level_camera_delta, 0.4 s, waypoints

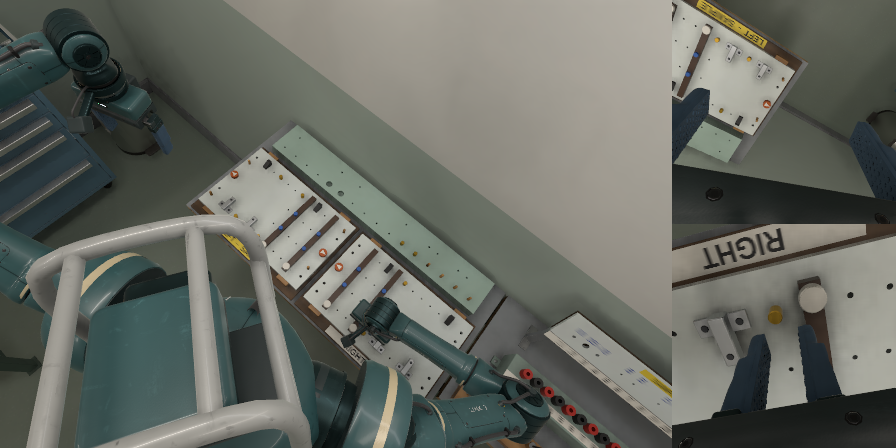R 174 1015 141, 1 100 1, -75 0 66, 24. L -320 603 429, 0 100 0, -92 0 39, 110. Base. Camera 1047, 8 91 40, 100 -9 0

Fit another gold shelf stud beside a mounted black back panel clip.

R565492634500500500500 L500500501 B500500500
